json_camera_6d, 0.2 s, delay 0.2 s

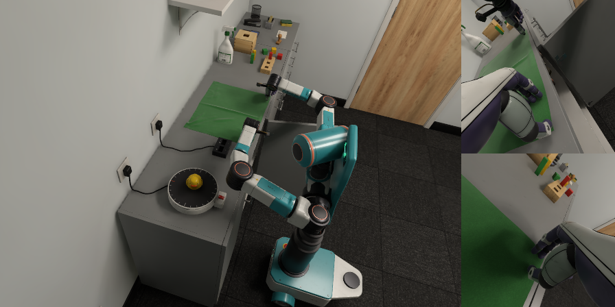R 235 -360 1998, -9 67 74, 17 -72 67, 21, tips 15 31 122, 24 67 123, 6 68 123, -9 32 78, -19 32 71. L 115 -79 1729, -9 67 74, -16 72 -67, 43, tips 15 -17 122, 21 -76 123, 4 -76 123, -12 -75 120, -28 -78 107. Camera 2086, 9 -67 -74
{"right": {"position": [0.235, -0.360, 1.998], "rotation": [-0.981, -0.187, 0.053, 0.174, -0.722, 0.670], "gripper": 0.021, "thumb": [0.015, 0.031, 0.122], "index": [0.024, 0.067, 0.123], "middle": [0.006, 0.068, 0.123], "ring": [-0.009, 0.032, 0.078], "little": [-0.019, 0.032, 0.071]}, "left": {"position": [0.115, -0.079, 1.729], "rotation": [0.983, 0.176, -0.044, -0.159, 0.722, -0.674], "gripper": 0.043, "thumb": [0.015, -0.017, 0.122], "index": [0.021, -0.076, 0.123], "middle": [0.004, -0.076, 0.123], "ring": [-0.012, -0.075, 0.120], "little": [-0.028, -0.078, 0.107]}}

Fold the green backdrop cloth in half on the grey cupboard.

{"right": {"position": [0.233, -0.354, 1.999], "rotation": [-0.981, -0.184, 0.054, 0.172, -0.719, 0.674], "gripper": 0.011, "thumb": [0.015, 0.035, 0.122], "index": [0.024, 0.061, 0.123], "middle": [0.006, 0.061, 0.123], "ring": [-0.009, 0.031, 0.078], "little": [-0.018, 0.032, 0.071]}, "left": {"position": [0.115, -0.080, 1.734], "rotation": [0.984, 0.175, -0.046, -0.159, 0.721, -0.675], "gripper": 0.031, "thumb": [0.015, -0.022, 0.122], "index": [0.021, -0.065, 0.123], "middle": [0.004, -0.069, 0.123], "ring": [-0.012, -0.066, 0.120], "little": [-0.028, -0.070, 0.108]}}
